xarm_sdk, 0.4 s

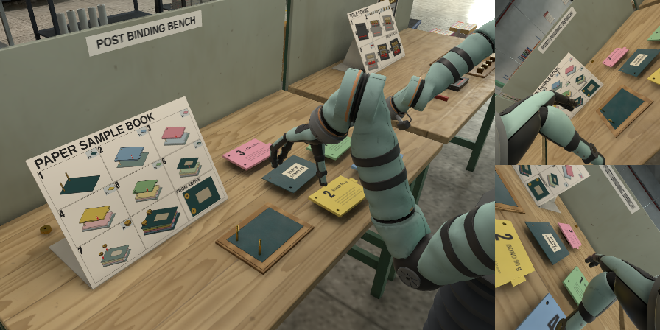R 504 -261 128, 9 -8 -99, 98 19 7, 81, tips 13 -31 89, 18 110 89, 3 111 91. L 427 190 289, 0 0 -100, -100 0 0, 81, tips 13 10 103, 18 -89 104, 3 -90 105. Base. Camera 95 729 711, 54 -64 -55, -76 -65 1
right.set_servo_cartesian([503.9, -261.3, 128.5, 175.8, 5.3, 100.4])
right.set_gripper_position(850)
right.move_thumb(12.6, -31.4, 89.0)
right.move_index(17.8, 110.2, 89.5)
right.move_middle(3.3, 110.8, 90.7)
left.set_servo_cartesian([426.5, 189.8, 288.6, 179.8, 0.1, -90.0])
left.set_gripper_position(850)
left.move_thumb(12.8, 10.3, 103.3)
left.move_index(17.8, -89.0, 104.3)
left.move_middle(3.4, -89.5, 105.2)
base.move(0.0, 0.0, 0.0)

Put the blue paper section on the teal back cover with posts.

right.set_servo_cartesian([475.3, -330.0, 111.7, 181.0, 3.1, 94.2])
right.move_thumb(12.6, -31.6, 88.9)
right.move_index(17.8, 109.7, 90.0)
right.move_middle(3.3, 110.5, 91.0)
left.set_servo_cartesian([426.7, 189.8, 288.9, 179.8, 0.0, -90.0])
base.move(0.0, 0.1, 0.0)
